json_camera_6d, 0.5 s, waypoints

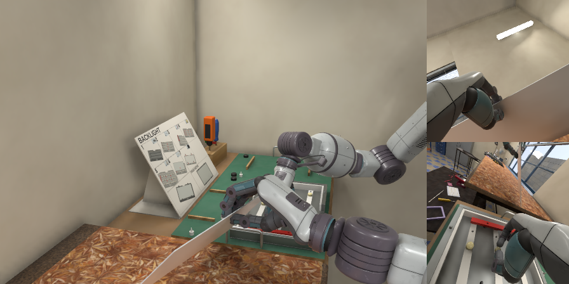R 199 248 1196, 0 96 27, -64 21 -74, 1, tips 24 42 133, 28 72 135, 9 55 78. L 41 139 767, -73 36 59, 43 90 -1, 0, tips 23 -46 152, 33 -62 153, 7 -64 153. Base. Camera 599, -1 -96 -28
{"right": {"position": [0.199, 0.248, 1.196], "rotation": [0.765, 0.175, -0.620, -0.644, 0.210, -0.736], "gripper": 0.001, "thumb": [0.024, 0.042, 0.133], "index": [0.028, 0.072, 0.135], "middle": [0.009, 0.055, 0.078]}, "left": {"position": [0.041, 0.139, 0.767], "rotation": [0.536, -0.242, 0.809, 0.430, 0.903, -0.015], "gripper": 0.000, "thumb": [0.023, -0.046, 0.152], "index": [0.033, -0.062, 0.153], "middle": [0.007, -0.064, 0.153]}, "base": [0.000, 0.000, 0.000]}

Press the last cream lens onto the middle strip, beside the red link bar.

{"right": {"position": [0.199, 0.248, 1.196], "rotation": [0.761, 0.171, -0.626, -0.649, 0.217, -0.730], "gripper": 0.000, "thumb": [0.025, 0.047, 0.130], "index": [0.028, 0.067, 0.133], "middle": [0.009, 0.056, 0.078]}, "left": {"position": [0.040, 0.139, 0.767], "rotation": [0.542, -0.248, 0.803, 0.431, 0.902, -0.012], "gripper": 0.000, "thumb": [0.027, -0.069, 0.142], "index": [0.029, -0.041, 0.142], "middle": [0.007, -0.052, 0.146]}, "base": [-0.001, -0.001, -0.001]}
